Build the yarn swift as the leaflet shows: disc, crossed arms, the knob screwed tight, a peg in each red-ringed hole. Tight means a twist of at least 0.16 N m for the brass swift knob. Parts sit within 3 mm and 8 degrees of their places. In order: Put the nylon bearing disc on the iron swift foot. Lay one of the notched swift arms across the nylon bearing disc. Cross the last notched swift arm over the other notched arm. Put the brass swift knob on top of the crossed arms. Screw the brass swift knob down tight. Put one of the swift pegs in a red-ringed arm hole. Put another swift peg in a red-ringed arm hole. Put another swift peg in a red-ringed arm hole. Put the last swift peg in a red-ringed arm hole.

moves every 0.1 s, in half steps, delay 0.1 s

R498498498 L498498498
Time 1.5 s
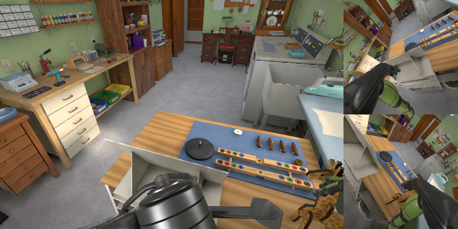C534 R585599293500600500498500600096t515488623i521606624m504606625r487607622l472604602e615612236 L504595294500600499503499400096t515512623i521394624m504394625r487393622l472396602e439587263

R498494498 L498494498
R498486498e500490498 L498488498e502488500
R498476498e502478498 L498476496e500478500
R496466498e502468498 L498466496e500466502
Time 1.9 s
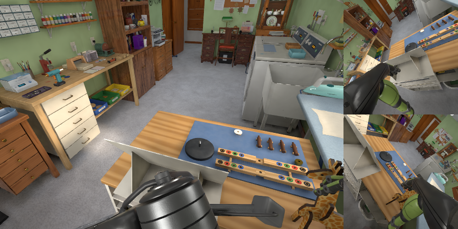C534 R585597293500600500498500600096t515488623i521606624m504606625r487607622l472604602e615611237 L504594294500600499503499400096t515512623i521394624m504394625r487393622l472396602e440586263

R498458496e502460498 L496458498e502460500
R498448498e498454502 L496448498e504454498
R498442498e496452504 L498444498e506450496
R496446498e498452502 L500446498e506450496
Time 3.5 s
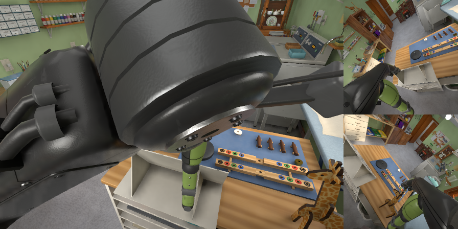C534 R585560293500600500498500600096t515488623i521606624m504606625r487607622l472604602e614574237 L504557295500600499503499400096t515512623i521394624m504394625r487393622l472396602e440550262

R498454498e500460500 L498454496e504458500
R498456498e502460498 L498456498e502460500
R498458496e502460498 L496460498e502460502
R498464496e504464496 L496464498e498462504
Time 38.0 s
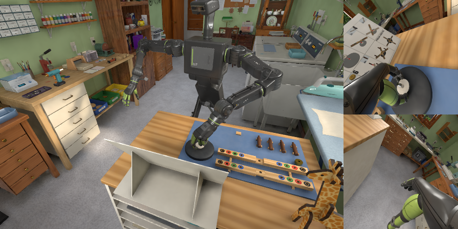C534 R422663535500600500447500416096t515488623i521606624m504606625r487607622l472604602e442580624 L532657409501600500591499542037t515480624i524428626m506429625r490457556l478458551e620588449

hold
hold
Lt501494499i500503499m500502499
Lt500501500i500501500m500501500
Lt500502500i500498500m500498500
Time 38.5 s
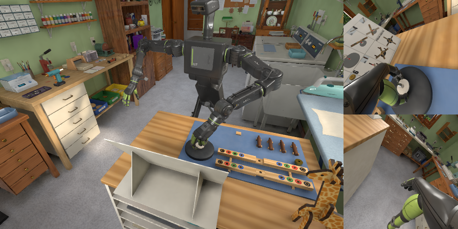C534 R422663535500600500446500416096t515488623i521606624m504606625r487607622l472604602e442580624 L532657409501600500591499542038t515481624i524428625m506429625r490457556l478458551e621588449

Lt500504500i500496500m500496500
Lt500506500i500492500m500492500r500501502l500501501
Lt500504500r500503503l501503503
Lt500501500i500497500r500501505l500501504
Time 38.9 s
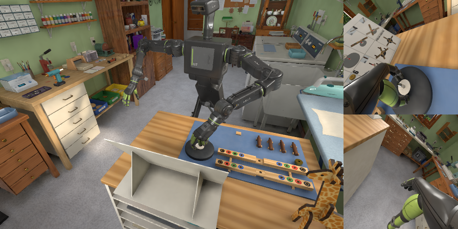C534 R422663535500600500447500416096t515488623i521606624m504606625r487607622l472604602e442580624 L532657409501600500591499542049t515486625i524422626m506422625r490458557l478459551e621588449

Lm500499500r500501504l500501503
Ll500499504
Lr500500502l501501504
Lr500500502l501501504
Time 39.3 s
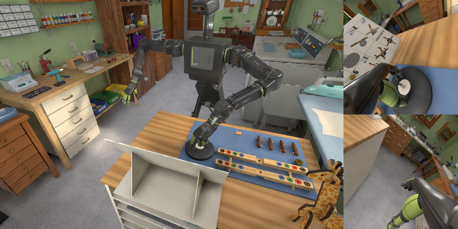C534 R422663535500600500446500416096t515488623i521606624m504606625r487607622l472604602e442580624 L532657409501600500591499542051t515486625i524420626m506421625r490459562l478460556e621588449

Lr500500502
Lr500500502
L502492500r500500502
L502480500r500500502
L502464500
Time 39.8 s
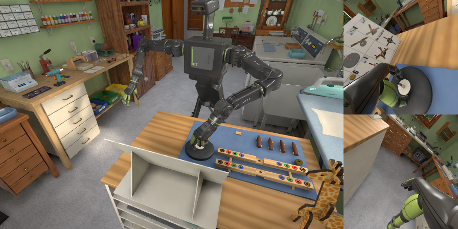C534 R422663535500600500446500416096t515488623i521606624m504606625r487607622l472604602e442580624 L532656409501600500591499542051t515486625i524420626m506421625r490459565l479461560e621588449

L504452502
L506442500
L512436498500498500500
L528444491500492500500
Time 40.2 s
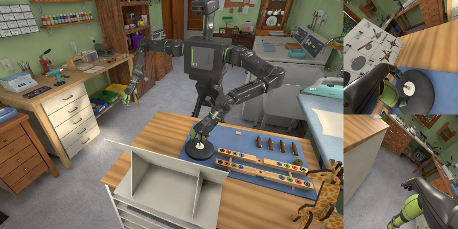C534 R422663535500600500447500416096t515488623i521606624m504606625r487607622l472604602e442580624 L532647409500600500591500542051t515486625i524420626m506420625r490459566l479461560e622584449

L550466486500484500500
L567484480500476500500e547486514
L577496475500474500500e551488518
L581500473500472502500
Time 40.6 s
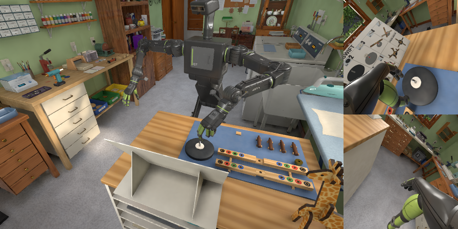C534 R422663535500600500447500416096t515488623i521606624m504606625r487607622l472604602e442580624 L541639406500600500585500552051t515486625i524420626m506420625r490459566l479461560e630581451

L583504473500472500500
L581502475502472500500
L579502473502472500500
L579502473500472500500
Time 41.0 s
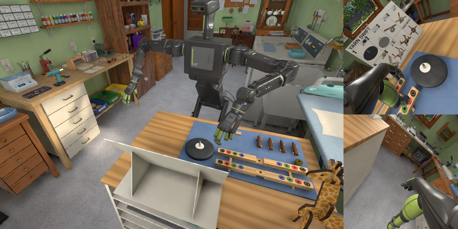C534 R422663535500600500446500416096t515488623i521606624m504606625r487607622l472604602e442580624 L558640400500600500573500569051t515486625i524420626m506420625r490459566l479461560e641580456

L581502473500474500500
L579502475500474500500
L579500473500472498500
L579500473498472498500
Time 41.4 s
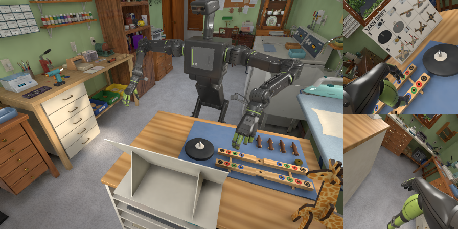C534 R422663535500600500446500416096t515488623i521606624m504606625r487607622l472604602e442580624 L575641394499600501557500582051t515486625i524420626m506420625r490459566l479461560e649581461

L579502473498472500500e527494519
L573512477500476500500
L559524482500482500500
L544538489500488500500
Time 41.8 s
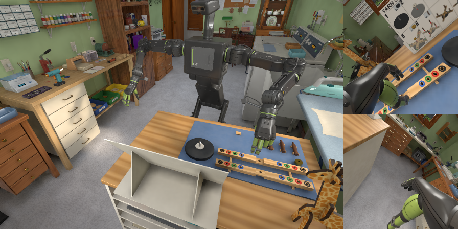C534 R422663535500600500447500416096t515488623i521606624m504606625r487607622l472604602e442580624 L592642388500600500540500592051t515486625i524420626m506420625r490459566l479461560e654580465

L526544493500494500500
L514542498
L508532500
L504518502
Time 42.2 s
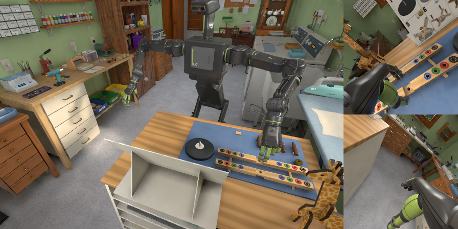C534 R422663535500600500447500416096t515488623i521606624m504606625r487607622l472604602e442580624 L598651386500600501535499594051t515486625i524420626m506420625r490459566l479461560e654582465

L502508502
L500500502
hold
hold
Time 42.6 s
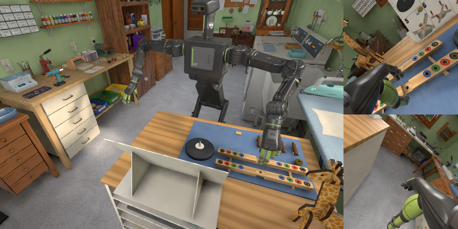C534 R422663535500600500446500416096t515488623i521606624m504606625r487607622l472604602e442580624 L599654386500600501535500594051t515486625i524420626m506420625r490459566l479461560e654583465

hold
hold
L500496502
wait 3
L500504502t500497500i500501500m500501500
L500510502t501493499i499504499m500503499r500500499l500500499
L500516502t500498500i500501500m500501500r500501500l500499500
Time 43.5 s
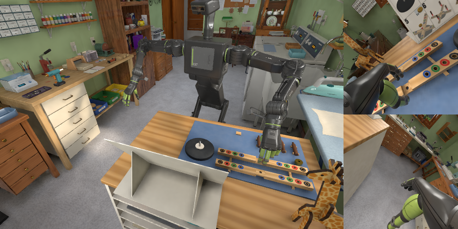C534 R422663535500600500446500416096t515488623i521606624m504606625r487607622l472604602e442580624 L598654386500600500535500594050t515486625i524420626m506421625r490459566l479461560e654583465

L500520500t500495500i500503500m500503500r500500499l500500499
L498522500t500499500i500501500m500501500r500500501l500500501
L498520500t500494499i500503499m500503499r500500499l500500499
L498516502t500501500i500501500m500501500r500500501l500500501
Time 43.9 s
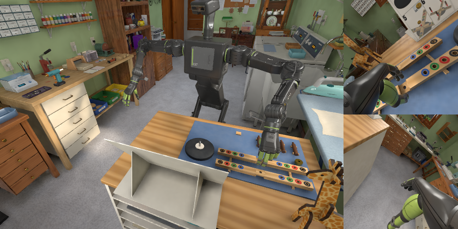C534 R422663535500600500447500416096t515488623i521606624m504606625r487607622l472604602e442580624 L598659386500600501535500594042t515480624i524424625m506424625r490460565l479461559e653584464

L500512502
hold
Lt500502500
hold
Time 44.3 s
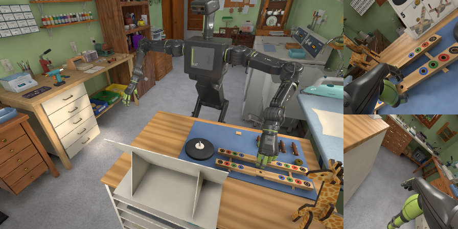C534 R422663535500600500446500416096t515488623i521606624m504606625r487607622l472604602e442580624 L598662386500600501535500594041t515481624i524425625m506425625r490460566l478461560e652585463

hold
Lt500495500i500505500m500505500
Lt500495500
Li500505500m500505500
Lt500496500i500504500m500505500
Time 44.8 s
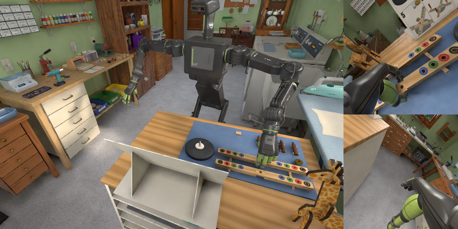C534 R422663535500600500446500416096t515488623i521606624m504606625r487607622l472604602e442580624 L598662386500600501535500594034t515478624i524429625m506429625r490460566l478461560e652585463

Li500504500m500505500
Lt500501500i500505500m500505500
Li500505500m500505500
Lt500498500i499500500m500501500
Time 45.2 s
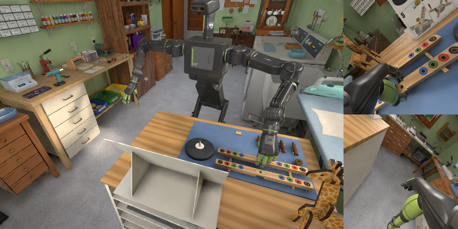C534 R422663535500600500446500416096t515488623i521606624m504606625r487607622l472604602e442580624 L598662386500600500535500594029t515477624i524434625m506434625r490460566l478461560e652585463

Lt501488498i499502499m500502499r500500498l501500498
Lt502479495i499506498m500506497r500500497l501500497
Lt502476493i499510497m500510496r500500497
Li499511497r500500497l501500497
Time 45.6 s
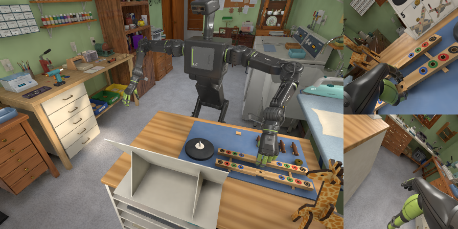C534 R422663535500600500447500416096t515488623i521606624m504606625r487607622l472604602e442580624 L598662386500600500535500594025t515474624i523434625m506434625r490460564l479461558e652585463

Li499512496m499512495r500500497
Lr500500497l500500498
Lr500500497l500500498
hold
Lt502477493i498511497m500511496r500499497l500499498
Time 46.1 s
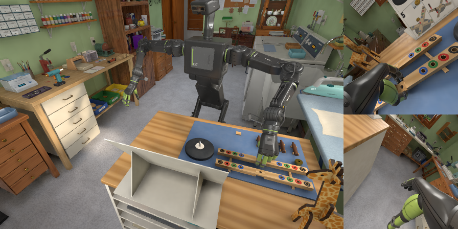C534 R422663535500600500446500416096t515488623i521606624m504606625r487607622l472604602e442580624 L598662386500600501535500594025t515474624i524435625m506435625r491460560l479461555e652585463

L500492502
L500480502
L502466502r499499499l500499499
L502454502
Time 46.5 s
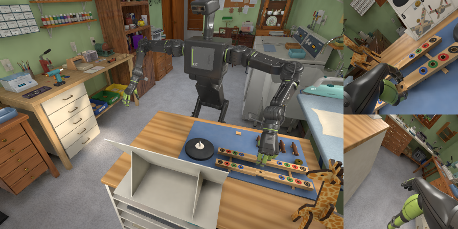C534 R422663535500600500447500416096t515488623i521606624m504606625r487607622l472604602e442580624 L598660386500600501535500594025t515474624i523435625m506435625r491459557l479460553e652585463

L500440502
L502430502r500499499l500499499
L496430504500498498500
L484442509500494498500e502482498
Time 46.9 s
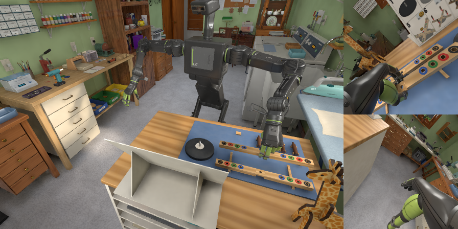C534 R422663535500600500446500416096t515488623i521606624m504606625r487607622l472604602e442580624 L598647386500600500534500594025t515474624i523435625m506435625r490458556l478458551e655582465

L466458513500488500500
L449478520500482500500
L435490526500478500500
L431494526500476500500
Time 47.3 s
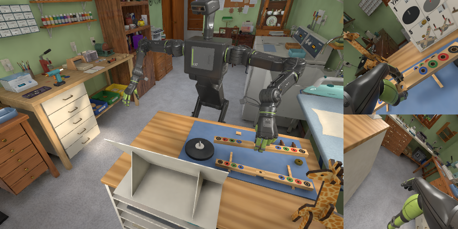C534 R422663535500600500446500416096t515488623i521606624m504606625r487607622l472604602e442580624 L590640389500600500525500597025t515474624i523435625m506435625r490458556l478458551e653580464

L431494526500476500500
L431496528500476500500
L431498528500476500500
L431498528500476500500e443494468
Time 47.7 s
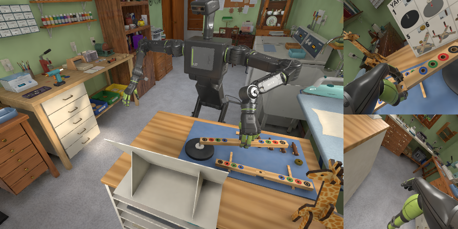C534 R422663535500600500446500416096t515488623i521606624m504606625r487607622l472604602e442580624 L575640394500600500507500600025t515474624i523435625m506435625r490458556l478458551e645580458

L431496526500478500500
L431494524500478500500
L431496524500476500500
L433496526500476500500
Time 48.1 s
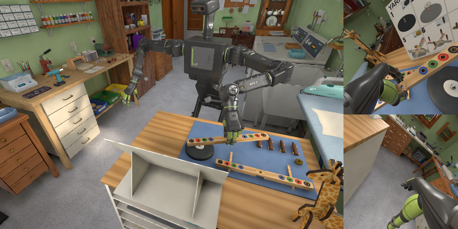C534 R422663535500600500446500416096t515488623i521606624m504606625r487607622l472604602e442580624 L559639400500600500490500599025t515474624i523435625m506435625r490458556l478458551e631580451

L433496526500476500500
L433496526500476500500e415496483
L433498526500476500500
L433498524500478500500
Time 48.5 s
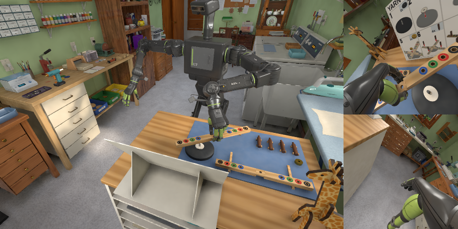C534 R422663535500600500446500416096t515488623i521606624m504606625r487607622l472604602e442580624 L546639404500600500474500597025t515474624i523435625m506435625r490458556l478458551e615580447

L441500522500480500500
L455504516500484500500
L472510511500490500500
L490514504
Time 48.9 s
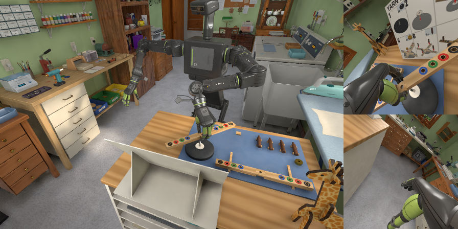C534 R422663535500600500446500416096t515488623i521606624m504606625r487607622l472604602e442580624 L532640409500600500459500591025t515474624i523435625m506435625r490458556l478458551e599582446

L502512502
hold
hold
L502498500
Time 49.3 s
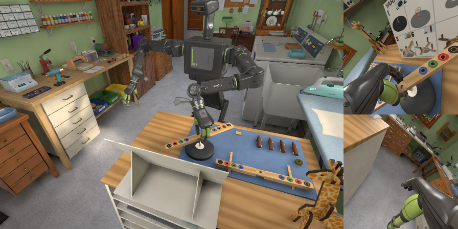C534 R422663535500600500446500416096t515488623i521606624m504606625r487607622l472604602e442580624 L532643409500600500458500591025t515474624i523435625m506435625r490458556l478458551e597583446

hold
L502500500
L502504500
L502510500
L502516500
L502516498
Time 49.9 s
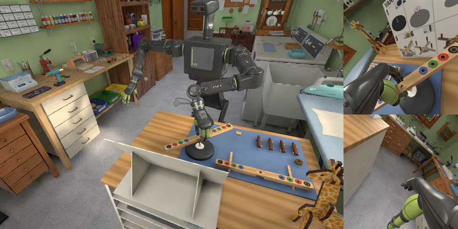C534 R422663535500600500446500416096t515488623i521606624m504606625r487607622l472604602e442580624 L532644409500600500458500591025t515474624i523435625m506435625r490458556l478458551e596584447

L500510498
L502504500
hold
hold
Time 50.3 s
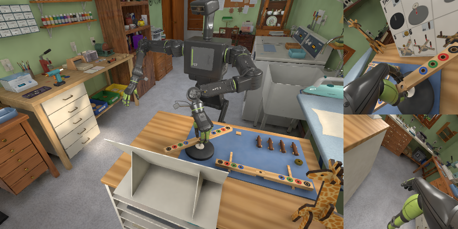C534 R422663535500600500446500416096t515488623i521606624m504606625r487607622l472604602e442580624 L531647409500600500458500591025t515474624i523435625m506435625r490458556l478458551e596585447

L502498500
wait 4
L504498502
hold
hold
hold
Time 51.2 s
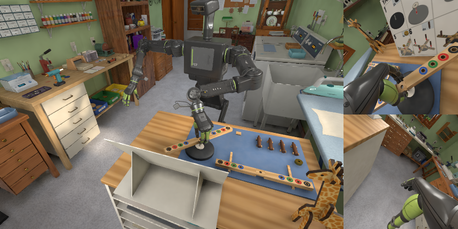C534 R422663535500600500446500416096t515488623i521606624m504606625r487607622l472604602e442580624 L531647409500600500458500591025t515474624i523435625m506435625r490458556l478458551e596586447

L504498500
L504500502
L504502502
L502506502
L502508500
L502508500
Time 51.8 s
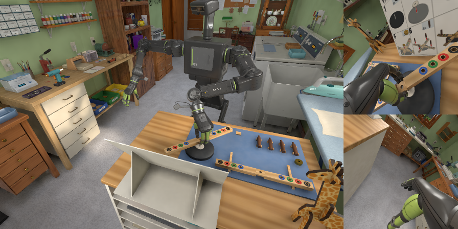C534 R422663535500600500446500416096t515488623i521606624m504606625r487607622l472604602e442580624 L532648409500600500458500591025t515474624i523435625m506435625r490458556l478458551e596586447

L502506502
L502506502
L504506502
L504508500
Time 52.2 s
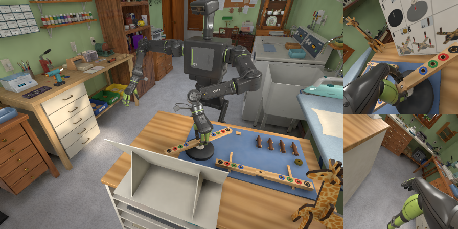C534 R422663535500600500446500416096t515488623i521606624m504606625r487607622l472604602e442580624 L531651409500600500458500591025t515474624i523435625m506435625r490458556l478458551e596587447

L504508500e494498500
L502508502t501478493i499511497r500499500
L502508502
L504510502
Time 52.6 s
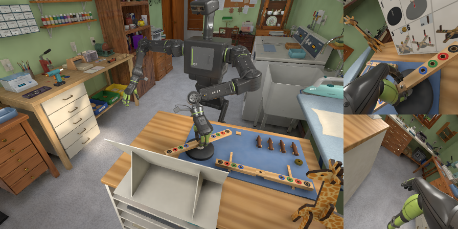C534 R422663535500600499447500416096t515488623i521606624m504606625r487607622l472604602e442580624 L532653409500600500458500591025t515474624i523435625m506435625r490458556l478458551e595587447

L504508500
L504506500
L502506500
L502508502
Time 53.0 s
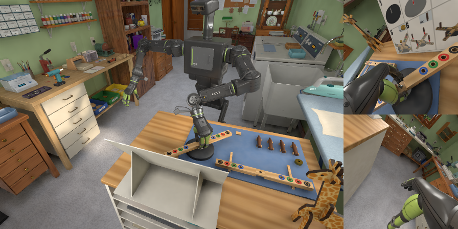C534 R422663535500600500447500416096t515488623i521606624m504606625r487607622l472604602e442580624 L532655409500600500458500591025t515474624i524435625m506435625r490457556l478458551e595589447

L502506502
L502498500
hold
L502498502
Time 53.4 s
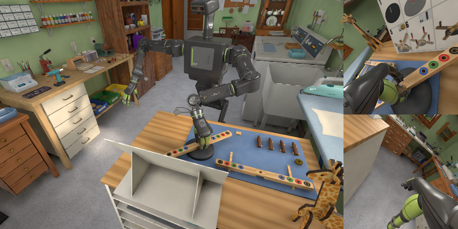C534 R422663535500600499446500416096t515488623i521606624m504606625r487607622l472604602e442580624 L532656409500600500458500591025t515474624i524435625m506435625r490457556l478458551e595589447

hold
hold
hold
Lt501481494i499509497m499510496
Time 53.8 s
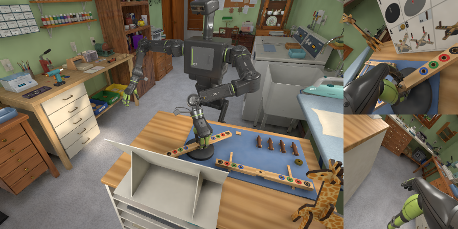C534 R422663535500600500447500416096t515488623i521606624m504606625r487607622l472604602e442580624 L532656409500600500458500591025t515474624i524435625m506435625r490457556l478458551e595589447

Lt500492498i500504499m500504498
Lt500501500i500499500m500499500
Lt500502500i500497500m500497500
Lt500504500i500495500m500495500
Lt500509500i500490500m500489500r500502503l501502502
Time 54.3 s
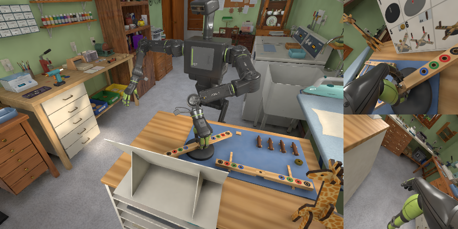C534 R422663535500600500447500416096t515488623i521606624m504606625r487607622l472604602e442580624 L532656409500600500458500591029t515477624i524433625m506433625r490457556l478458551e595589447

L504498500t500506500r500503504l500501503
Li500495500m500495500r500502506l500502506
hold
Lt500499500m500501500l500500502
